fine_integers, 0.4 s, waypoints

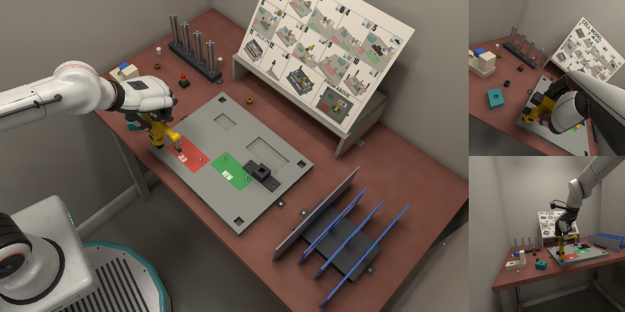R 500 131 152, 4 0 -100, 98 22 4, 21, tips 22 45 176, 34 87 178, 9 87 177, -14 61 79, -31 59 73. Base. Camera 357 -501 956, 28 45 -85, 85 -52 0
50034,13069,15197,19424,24213,366,2057,2155,4513,17568,3375,8683,17764,871,8718,17715,-1408,6091,7948,-3120,5950,7252,0,0,0

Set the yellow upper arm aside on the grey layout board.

50128,13224,14226,19427,24214,363,579,2359,6407,16969,3213,7644,17445,886,7948,17424,-1427,6131,7912,-3046,5901,7285,1,-1,0
